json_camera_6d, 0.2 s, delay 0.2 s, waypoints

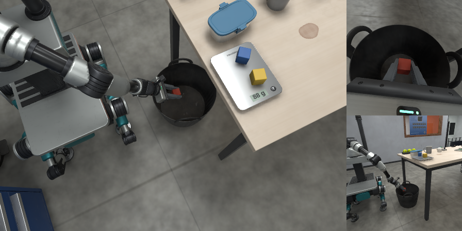R 25 -124 1373, 67 4 74, 27 91 -30, 39. Camera 1520, 0 -31 -95
{"arm": {"position": [0.025, -0.124, 1.373], "rotation": [0.690, -0.403, -0.601, 0.274, 0.914, -0.298], "gripper": 0.039}}

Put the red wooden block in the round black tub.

{"arm": {"position": [0.025, -0.122, 1.378], "rotation": [0.690, -0.403, -0.601, 0.274, 0.914, -0.299], "gripper": 0.000}}
